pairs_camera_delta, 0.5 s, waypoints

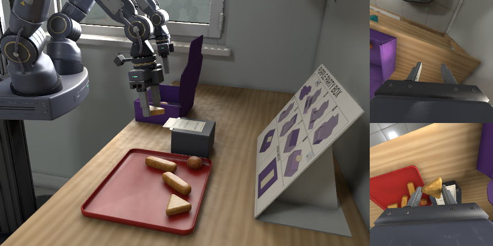R -94 -39 913, 12 94 30, 40 -33 86, 50. L -81 -244 1448, 13 92 38, -3 -38 93, 50. Base. Camera 437, 5 -92 -38

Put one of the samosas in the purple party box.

R: position x=+37 y=-75 z=+163 rotation rx=+0.5 ry=-5.0 rz=-1.6 grip=-2 | L: position x=+0 y=+0 z=+0 rotation rx=-0.1 ry=+0.0 rz=+0.0
